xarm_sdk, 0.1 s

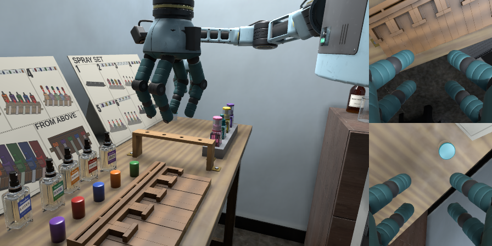R 488 -492 130, -1 2 -100, 48 -87 -2, 38, tips 18 -27 131, 19 27 131, -19 27 131, -19 -27 131. L 421 195 206, 0 0 -100, -57 -82 0, 32, tips 19 24 131, 19 -24 131, -19 -24 131, -19 24 131. Base. Camera 349 613 301, 11 -96 -27, -99 -13 4
right.set_servo_cartesian([488.0, -491.7, 130.3, -178.9, 0.2, 29.0])
right.set_gripper_position(287)
right.move_thumb(18.3, -26.8, 130.8)
right.move_index(18.6, 27.1, 131.2)
right.move_middle(-18.6, 27.1, 131.4)
right.move_ring(-18.6, -26.6, 131.4)
left.set_servo_cartesian([421.4, 195.0, 206.5, -179.9, -0.1, -35.0])
left.set_gripper_position(246)
left.move_thumb(18.6, 24.4, 131.2)
left.move_index(18.6, -24.1, 130.9)
left.move_middle(-18.6, -23.8, 130.9)
left.move_ring(-18.6, 24.1, 131.0)
base.move(0.0, 0.0, 0.0)

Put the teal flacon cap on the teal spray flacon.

right.set_servo_cartesian([506.7, -503.0, 97.3, -179.7, -0.1, 25.0])
right.set_gripper_position(286)
right.move_thumb(18.3, -27.6, 130.4)
right.move_index(18.6, 27.3, 131.3)
right.move_middle(-18.6, 27.1, 131.3)
right.move_ring(-18.6, -26.6, 131.3)
left.set_servo_cartesian([420.7, 195.2, 206.5, -180.0, -0.1, -35.0])
left.set_gripper_position(245)
left.move_thumb(18.7, 24.3, 131.2)
left.move_index(18.6, -23.9, 130.9)
left.move_middle(-18.6, -23.4, 131.4)
left.move_ring(-18.6, 23.6, 131.2)
base.move(-0.1, 0.0, 0.0)
